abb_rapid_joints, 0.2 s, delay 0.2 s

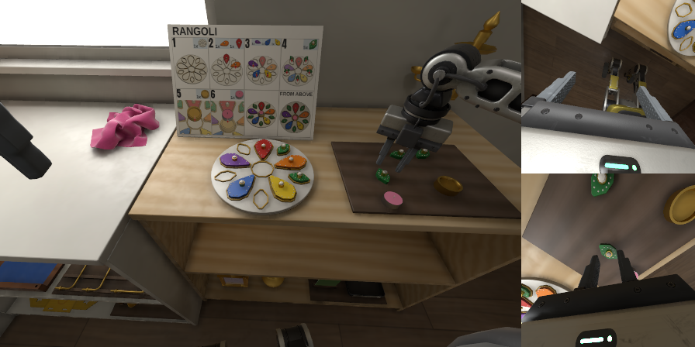R joints 74 73 -71 104 -94 95 -104, 414 -375 56, 0 0 -100, -72 -70 0, 32. L joints 127 60 -85 124 -52 109 -108, 282 219 264, 0 0 -100, 0 -100 0, 110. Torso joints 331. Base. Head -10 46. Camera 119 -14 385, 68 -12 -72, -17 -98 0
T_ROB_R: MoveAbsJ [73.9,72.6,-70.7,103.6,-94.0,94.9,-104.1], vmax, fine, tool0;
T_ROB_R: g_MoveTo 31.8;
T_ROB_L: MoveAbsJ [127.5,59.6,-84.9,123.7,-51.8,108.8,-108.3], vmax, fine, tool0;
T_ROB_L: g_MoveTo 110.0;
Set_torso [330.6];
Set_base [0.0,0.0,0.0];
Set_head [-10.0,46.0];

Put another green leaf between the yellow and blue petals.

T_ROB_R: MoveAbsJ [71.5,72.8,-71.7,104.0,-95.4,91.8,-103.8], vmax, fine, tool0;
Set_base [-0.2,0.0,0.0];
Set_head [-9.8,46.0];
